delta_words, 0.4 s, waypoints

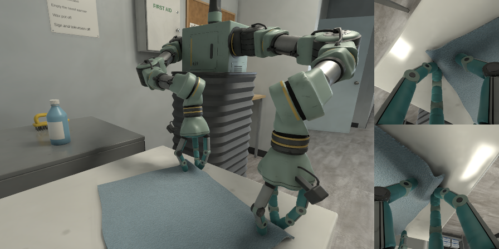R 36 285 584, 10 98 -19, 86 1 51, 21, tips 0 -44 146, 3 1 148, -8 2 150. L 181 284 341, 0 100 0, -86 -1 -52, 22, tips 0 44 146, 6 -3 149, -6 -3 149. Camera 302, 0 26 97, 100 -1 0

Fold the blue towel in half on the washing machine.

R left 9 down 4 near 4 tipaway 0 close 18t500507500i497499499m509498496 L left 8 down 5 near 5 tipaway 0 close 19t500492500i494503497m506502497
